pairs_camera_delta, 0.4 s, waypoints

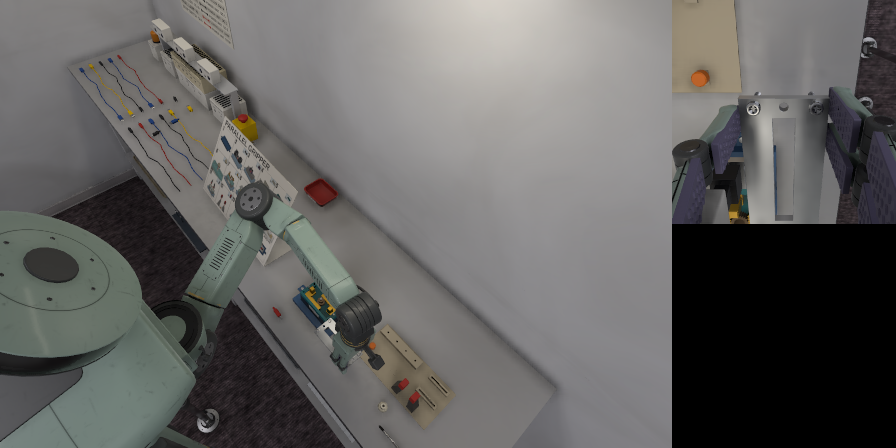R 35 322 946, -3 59 81, -76 51 -40, 57. Base. Camera 1094, 3 -59 -81

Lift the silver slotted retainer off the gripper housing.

position x=+10 y=+54 z=+15 rotation rx=-0.1 ry=+0.0 rz=-0.3 grip=-9 | base forward=+0 left=+0 turn_left=+0.0
